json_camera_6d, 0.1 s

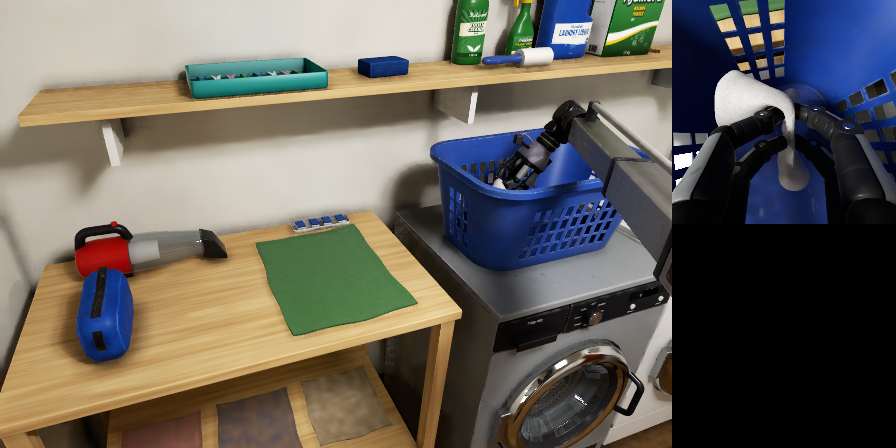R 478 -104 1302, -59 72 37, -12 -53 84, 1, tips 17 -4 145, 18 12 147, -18 13 148, -18 -3 145. Camera 734, 0 -87 -49
{"arm": {"position": [0.478, -0.104, 1.302], "rotation": [-0.799, -0.447, -0.402, -0.124, -0.533, 0.837], "gripper": 0.001, "thumb": [0.017, -0.004, 0.145], "index": [0.018, 0.012, 0.147], "middle": [-0.018, 0.013, 0.148], "ring": [-0.018, -0.003, 0.145]}}

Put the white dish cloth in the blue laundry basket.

{"arm": {"position": [0.537, -0.079, 1.322], "rotation": [-0.932, -0.245, -0.266, -0.109, -0.512, 0.852], "gripper": 0.000, "thumb": [0.018, 0.022, 0.128], "index": [0.018, -0.028, 0.120], "middle": [-0.018, -0.028, 0.119], "ring": [-0.018, 0.033, 0.118]}}
